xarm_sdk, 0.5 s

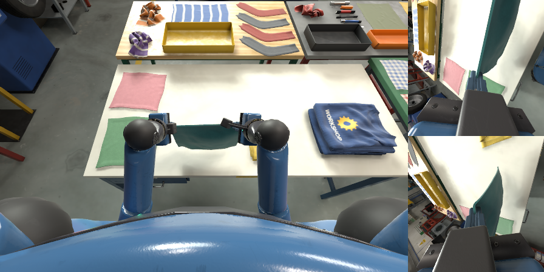R 437 -119 1099, 59 19 -78, -81 6 -59, 3. L 436 120 1099, 59 -13 -80, -81 -5 -59, 3. Base. Head 0 62. Camera 94 0 1662, 47 0 -88, 0 -100 0
right.set_servo_cartesian([436.9, -119.0, 1099.0, -143.1, 11.1, -86.3])
right.set_gripper_position(28)
left.set_servo_cartesian([436.4, 119.9, 1099.0, -143.4, -7.5, -92.3])
left.set_gripper_position(26)
base.move(0.0, 0.0, 0.0)
head.move(0.0, 61.8)

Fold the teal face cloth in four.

right.set_servo_cartesian([459.8, -121.9, 1041.0, -150.5, 11.0, -87.1])
right.set_gripper_position(0)
left.set_servo_cartesian([459.0, 122.3, 1041.0, -150.8, -7.7, -91.6])
left.set_gripper_position(0)
base.move(0.0, -0.1, 0.0)
